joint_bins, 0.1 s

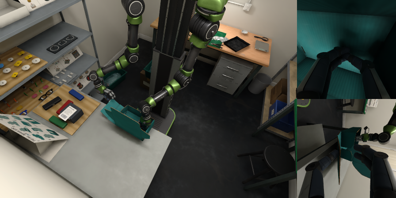R joints 41 -4 78 30 -87 -136, 366 -255 883, 11 94 -34, -16 35 92, 36, tips 0 -28 146, 12 26 146, -12 26 146. L joints -27 -1 79 -25 -81 -58, 441 59 817, 16 -29 -94, 7 96 -28, 0, tips 0 -4 141, 12 -1 142, -12 0 145. Torso joints 787. Base. Camera 959 331 1979, -55 -24 -80, -48 88 6

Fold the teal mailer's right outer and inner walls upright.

123 126 132 138 120 135 72 128 128 128 128 128 128 128 128 128 128 128 128 128 128 128 0 128 128 128 128 128 128 128 128 128 128 128 128 128
